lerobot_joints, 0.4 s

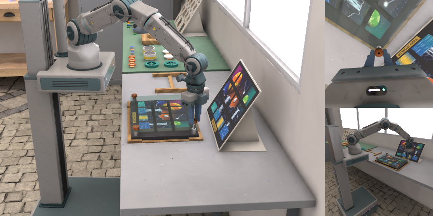R joints 48 59 17 69 -18 54 -166, 562 -406 78, 0 0 -100, 68 74 0, 25. Torso joints 611. Base. Camera 507 -1942 822, -4 91 -41, 100 4 0
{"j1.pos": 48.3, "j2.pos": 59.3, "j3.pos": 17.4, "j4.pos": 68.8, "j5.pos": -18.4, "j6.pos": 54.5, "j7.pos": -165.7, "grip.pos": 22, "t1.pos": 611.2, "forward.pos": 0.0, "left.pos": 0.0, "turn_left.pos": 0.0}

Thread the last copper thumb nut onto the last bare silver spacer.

{"j1.pos": 48.1, "j2.pos": 60.7, "j3.pos": 17.1, "j4.pos": 68.3, "j5.pos": -18.6, "j6.pos": 53.5, "j7.pos": -165.5, "grip.pos": 13, "t1.pos": 611.2, "forward.pos": 0.0, "left.pos": 0.0, "turn_left.pos": 0.0}
